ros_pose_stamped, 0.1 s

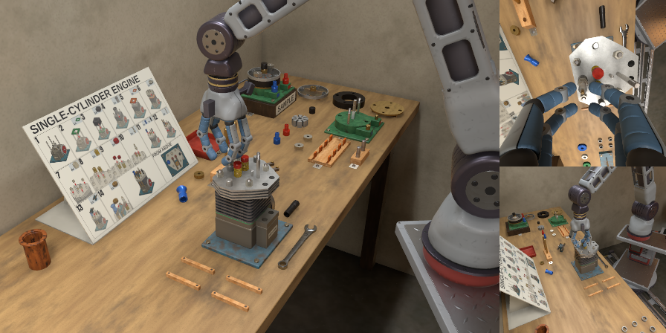R 755 -197 221, 0 0 -100, -75 66 0, 17, tips 19 -16 147, 18 17 147, -18 17 146, -18 -16 146. Base. Camera 755 753 761, -5 -85 -52, -100 6 0
pose: {position: {x: 0.7546, y: -0.1971, z: 0.2211}, orientation: {x: -0.411, y: 0.912, z: -0.002, w: 0.001}}
gripper: {position: 0.0172}
thumb: {thumb_x: 0.0188, thumb_y: -0.0164, thumb_z: 0.1465}
index: {index_x: 0.0184, index_y: 0.0168, index_z: 0.1468}
middle: {middle_x: -0.0184, middle_y: 0.0166, middle_z: 0.1463}
ring: {ring_x: -0.0184, ring_y: -0.0164, ring_z: 0.1462}
base: {forward: 0.0000, left: 0.0000, turn_left: 0.000}

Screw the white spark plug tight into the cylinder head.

pose: {position: {x: 0.7551, y: -0.1980, z: 0.2211}, orientation: {x: -0.395, y: 0.919, z: -0.002, w: 0.001}}
gripper: {position: 0.0136}
thumb: {thumb_x: 0.0188, thumb_y: -0.0134, thumb_z: 0.1465}
index: {index_x: 0.0184, index_y: 0.0128, index_z: 0.1468}
middle: {middle_x: -0.0184, middle_y: 0.0136, middle_z: 0.1463}
ring: {ring_x: -0.0184, ring_y: -0.0144, ring_z: 0.1462}
